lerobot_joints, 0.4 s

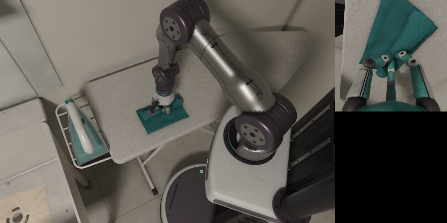R joints 27 61 116 3 18, 341 -143 919, 0 0 -100, 70 -71 0, 6, tips 0 -4 121, 11 6 125, -11 6 124. Torso joints 805. Camera 222 346 1782, 10 -49 -87, -95 -30 6
{"j1.pos": 27.0, "j2.pos": 61.0, "j3.pos": 116.4, "j4.pos": 2.8, "j5.pos": 18.2, "grip.pos": 5, "thumb_x.pos": 0.0, "thumb_y.pos": -4.1, "thumb_z.pos": 120.7, "index_x.pos": 10.6, "index_y.pos": 6.1, "index_z.pos": 124.7, "middle_x.pos": -10.5, "middle_y.pos": 6.1, "middle_z.pos": 124.3, "t1.pos": 805.0}

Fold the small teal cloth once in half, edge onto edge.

{"j1.pos": 26.1, "j2.pos": 62.1, "j3.pos": 119.3, "j4.pos": -1.0, "j5.pos": 19.1, "grip.pos": 2, "thumb_x.pos": 0.0, "thumb_y.pos": 6.9, "thumb_z.pos": 113.5, "index_x.pos": 7.7, "index_y.pos": 4.0, "index_z.pos": 122.8, "middle_x.pos": -7.4, "middle_y.pos": 3.9, "middle_z.pos": 122.9, "t1.pos": 805.0}
